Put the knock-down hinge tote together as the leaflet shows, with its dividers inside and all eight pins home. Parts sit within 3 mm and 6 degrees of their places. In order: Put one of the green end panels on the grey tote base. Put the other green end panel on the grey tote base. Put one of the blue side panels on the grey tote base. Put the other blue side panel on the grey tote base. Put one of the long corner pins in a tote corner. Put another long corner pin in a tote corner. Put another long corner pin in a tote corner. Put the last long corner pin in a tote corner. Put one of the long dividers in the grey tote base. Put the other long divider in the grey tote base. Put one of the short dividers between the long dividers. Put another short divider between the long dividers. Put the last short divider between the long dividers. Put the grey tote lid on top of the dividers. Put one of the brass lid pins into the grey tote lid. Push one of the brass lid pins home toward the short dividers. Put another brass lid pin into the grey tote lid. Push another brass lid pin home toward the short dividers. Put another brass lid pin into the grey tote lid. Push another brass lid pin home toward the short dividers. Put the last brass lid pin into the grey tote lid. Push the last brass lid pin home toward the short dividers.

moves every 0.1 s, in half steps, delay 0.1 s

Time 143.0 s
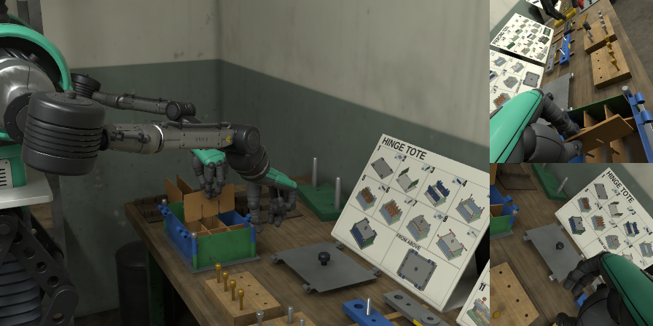C518 R507615517500600500565500576031t515524624i524570625m506570625r490540566l478539560e438548437 L474628595506600495430508571000t514462624i523451625m506448625r490458556l478458551e383578657

L501496496507482504500
L501496496507486502500
L499498498504492501500
hold
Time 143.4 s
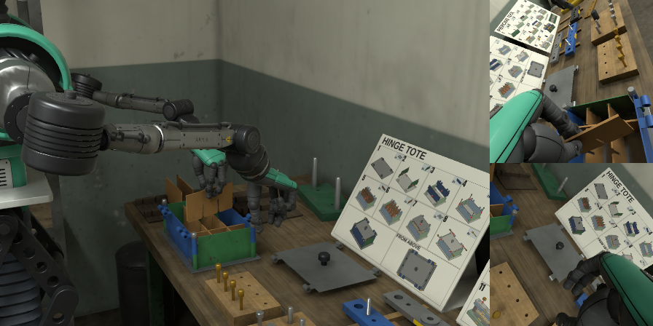C518 R507615517500600500565500576031t515524624i524570625m506570625r490540566l478539560e438548437 L474628594504600500423503563000t514462624i523451625m506448625r490458556l478458551e384577656

hold
hold
L500512500i499504498r500499500
L502522499500502500500
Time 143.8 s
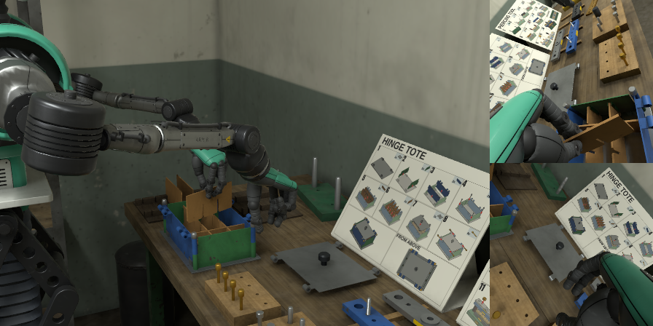C518 R507615517500600500565500576031t515524624i524570625m506570625r490540566l478539560e438548437 L474628594504600501422503562000t514462624i523451625m506448625r490458556l478458551e384577656

L501518498500510500500
L500508500500520500500
L498500501500526500500
L498500501500528500500
